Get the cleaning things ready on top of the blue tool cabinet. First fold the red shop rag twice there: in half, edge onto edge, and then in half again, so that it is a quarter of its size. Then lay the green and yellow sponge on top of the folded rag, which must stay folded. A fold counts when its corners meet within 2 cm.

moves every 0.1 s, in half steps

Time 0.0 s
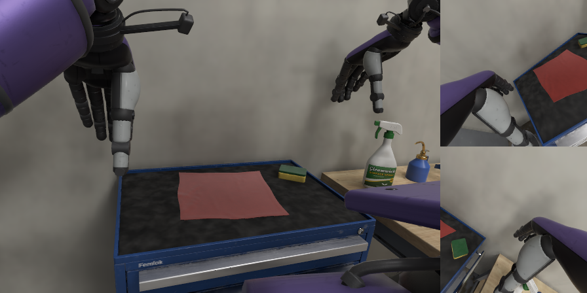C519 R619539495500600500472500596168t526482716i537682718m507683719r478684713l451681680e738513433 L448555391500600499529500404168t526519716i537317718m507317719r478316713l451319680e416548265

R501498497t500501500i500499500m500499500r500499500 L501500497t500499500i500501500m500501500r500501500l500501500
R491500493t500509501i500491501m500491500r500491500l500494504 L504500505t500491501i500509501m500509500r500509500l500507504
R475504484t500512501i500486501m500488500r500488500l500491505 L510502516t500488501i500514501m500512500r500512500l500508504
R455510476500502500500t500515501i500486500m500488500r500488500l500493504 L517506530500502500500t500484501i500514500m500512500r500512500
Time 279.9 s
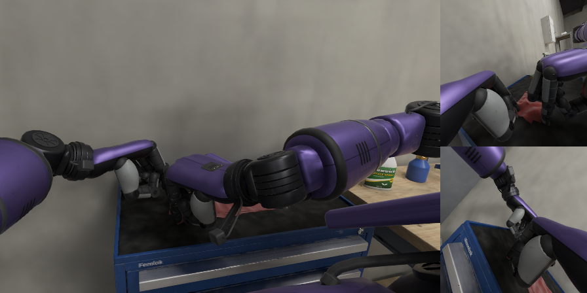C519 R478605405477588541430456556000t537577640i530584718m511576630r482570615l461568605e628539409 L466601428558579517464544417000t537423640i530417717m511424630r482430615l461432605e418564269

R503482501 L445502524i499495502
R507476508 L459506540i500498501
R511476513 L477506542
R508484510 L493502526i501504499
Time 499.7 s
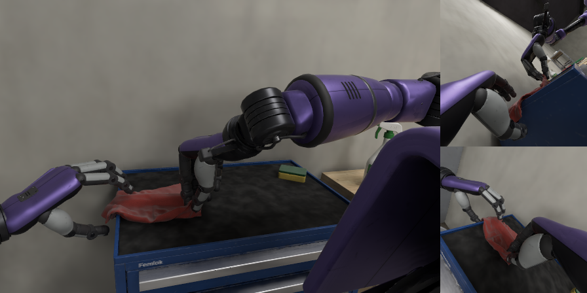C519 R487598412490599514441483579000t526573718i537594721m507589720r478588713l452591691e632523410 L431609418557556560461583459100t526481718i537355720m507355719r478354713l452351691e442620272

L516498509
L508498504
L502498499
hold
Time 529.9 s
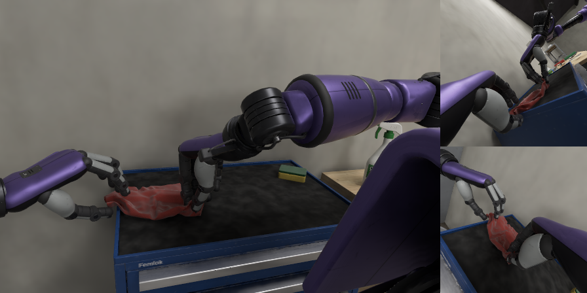C519 R487598412490599514441483579000t526573718i537594721m507589721r478588713l452591691e632523410 L432601414552567553454574452040t526451717i536385720m507385719r478384713l452381691e439616270

hold
hold
hold
hold
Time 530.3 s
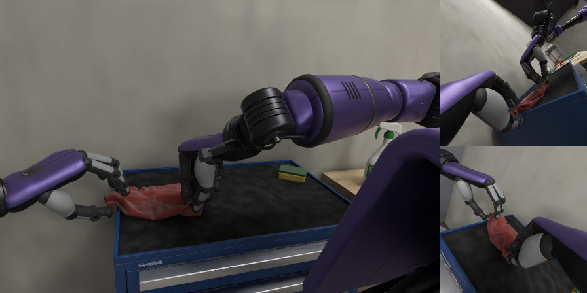C519 R487598412490599514441483579000t526573718i537594721m507589721r478588713l452591691e632523410 L432601414552567553454574452040t526451717i536385720m507385719r478384713l452381691e439616270

hold
hold
hold
hold
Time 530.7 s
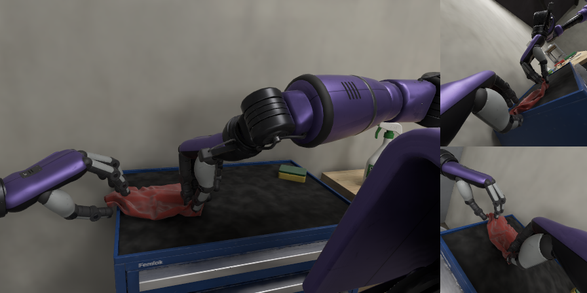C519 R487598412490599514441483579000t526573718i537594721m507589721r478588713l452591691e632523410 L432601414552567553454574452040t526451717i536385720m507385719r478384713l452381691e439616270

hold
hold
hold
hold
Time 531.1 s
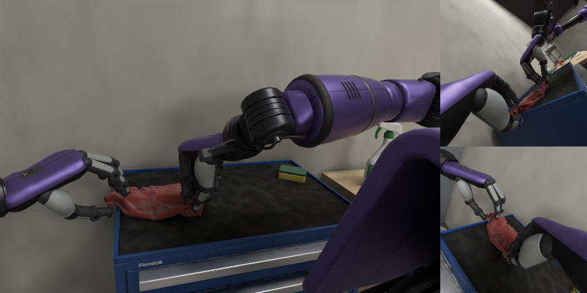C519 R487598412490599514441483579000t526573718i537594721m507589721r478588713l452591691e632523410 L432601414552567553454574452040t526451717i536385720m507385719r478384713l452381691e439616270

hold
hold
hold
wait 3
L497502492502498499500t500503500i500497499m500496500r500496500l500496500
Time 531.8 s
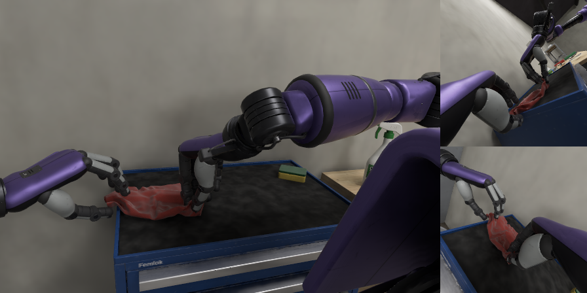C519 R487598412490599514441483579000t526573718i537594721m507589721r478588713l452591691e632523410 L432601414552567553454574452040t526451717i536385720m507385719r478384713l452381691e439616270

L494508489503496497500t500512500i500488499m500488500r500488500l500488500
L493512488505492496500t500520500i500480500m500482500r500481500l500482500
L493510488505488496500t500518500i500482500m500482500r500484500l501484500
L493508486503486497500r500490500l500489500
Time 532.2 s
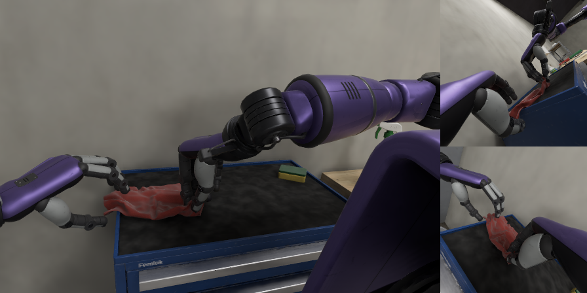C519 R487598412490599514441483579000t526573718i537594721m507589721r478588713l452591691e632523410 L431603412550564559458577451076t526469718i537366719m507367719r478366713l452363691e442621266

L493506486503484497500i500497500
L495508487503478497500
L500510487504474499500
L503506486504472499500
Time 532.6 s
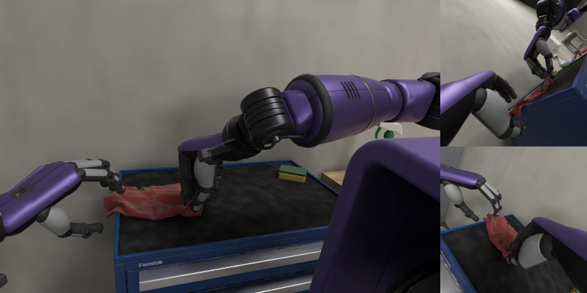C519 R487598412490599514441483579000t526573718i537594721m507589721r478588713l452591691e632523410 L428605411540562567468578446084t526473717i537363719m507363719r478363713l452358691e448627255

L509504488502472499500e535530455
L512506491502470499500e532524454
L515504495503470501500
L516506496503472501500
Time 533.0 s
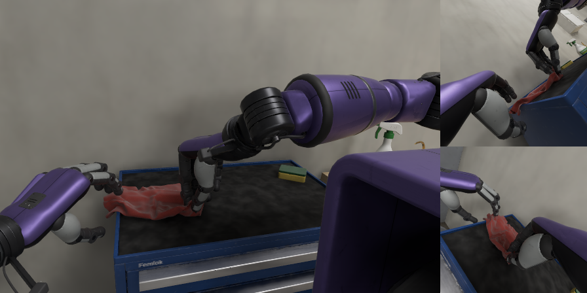C519 R487598412490599514441483579000t526573718i537594721m507589721r478588713l452591691e632523410 L429606410523563575482578440084t526473717i537363719m507363719r478362713l452358691e456633240

L517504500503474501500
L517506505503480501500
L516502509504484501500
L514500514504490501500
